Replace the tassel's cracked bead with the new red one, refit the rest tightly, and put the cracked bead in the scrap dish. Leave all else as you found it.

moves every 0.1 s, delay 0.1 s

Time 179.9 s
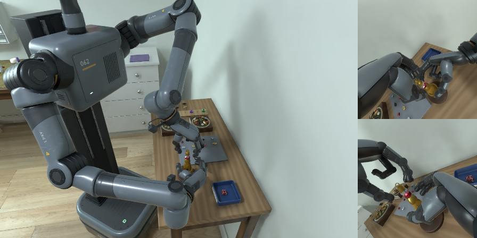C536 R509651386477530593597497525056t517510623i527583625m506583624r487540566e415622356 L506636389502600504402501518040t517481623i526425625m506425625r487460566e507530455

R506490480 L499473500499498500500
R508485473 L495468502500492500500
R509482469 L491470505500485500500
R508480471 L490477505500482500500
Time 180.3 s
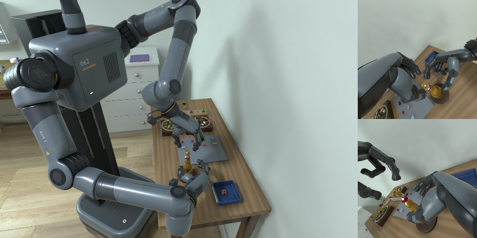C536 R512646377477530593597497525056t517510623i527583625m506583624r487540567e420617351 L505625389502600503400502509040t517481623i526425625m506425625r487460567e505523458

R507478475 L489483505500481500500
R506479482 L489487506501481500500
R504482486 L490489506501481500500
R503486490 L490490506500481500500
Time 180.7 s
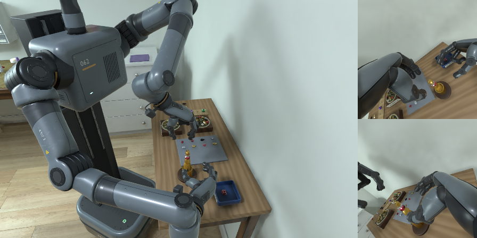C536 R514637367477530593597497525056t517510623i527583625m506583624r487540567e424612347 L499618391501600504402502481040t517481623i526425625m506425625r487460567e503522455

R502489493 L489490505500482500500e493496492
R501494496 L490490505501483500500
L491491505501485500500
L494495503500491500500
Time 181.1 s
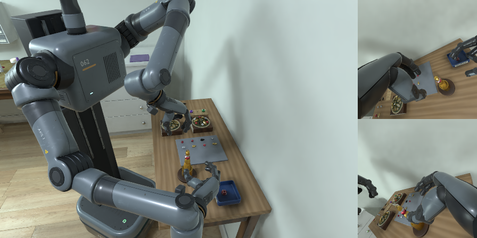C536 R515634364477530593597497525056t517510623i527583625m506583624r487540567e424611346 L494613393500600504411502455040t517481623i526425625m506425625r487460567e500520452

hold
hold
hold
hold
hold
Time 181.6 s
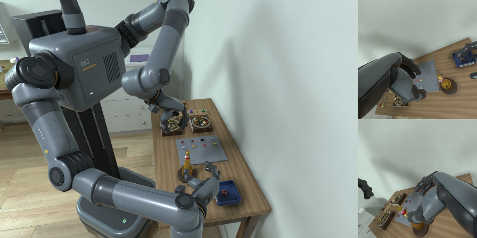C536 R515634364477530593597497525056t517510623i527583625m506583624r487540567e424611346 L493613393500600504413502450040t517481623i526425625m506425625r487460567e500520452

L500501500
hold
hold
hold
hold
